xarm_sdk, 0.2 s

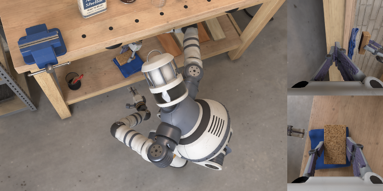R 539 -338 86, 25 35 -90, 81 -58 0, 61. L 434 -188 -27, 66 -66 -35, 24 -25 94, 0. Camera 210 491 1664, 7 -37 -93, -92 -39 8
right.set_servo_cartesian([538.8, -337.7, 86.1, 179.9, -25.3, 54.5])
right.set_gripper_position(431)
left.set_servo_cartesian([433.7, -188.0, -26.7, 110.3, -0.1, 45.0])
left.set_gripper_position(0)

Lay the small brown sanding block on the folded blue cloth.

right.set_servo_cartesian([539.6, -337.8, 71.6, 179.8, -25.3, 54.5])
right.set_gripper_position(362)
left.set_servo_cartesian([433.7, -188.1, -26.7, 110.3, 0.0, 45.0])
